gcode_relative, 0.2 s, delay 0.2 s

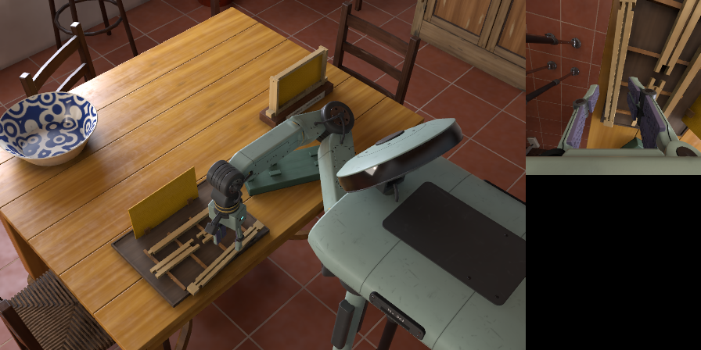R 506 130 100, 0 -1 -100, 98 21 0, 47. Camera -221 766 1406, 47 -49 -74, -72 -70 1

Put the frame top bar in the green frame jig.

G91 G1 X0.0 Y2.0 Z-9.1 A0.0 B0.0 C-1.3 S46.8
